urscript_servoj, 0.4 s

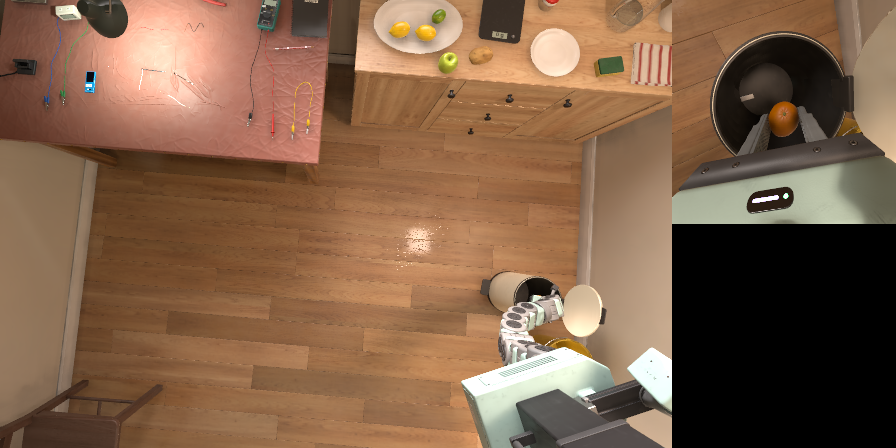R joints 22 4 -9 13 -27 -18 -66, 555 -61 370, 22 -14 -97, 83 -49 26, 46. Torso joints 236. Base. Camera -330 525 2251, 1 5 -100, 95 -31 0
servoj([0.3889, 0.0737, -0.1658, 0.2294, -0.4750, -0.3108, -1.1515])
rq_move(147)
set_torso([0.236])
set_base([0.000, 0.000, 0.0000])

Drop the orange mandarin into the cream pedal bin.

servoj([0.3994, 0.0851, -0.1594, 0.2108, -0.4571, -0.2977, -1.1523])
rq_move(71)
set_base([0.000, 0.000, 0.0001])
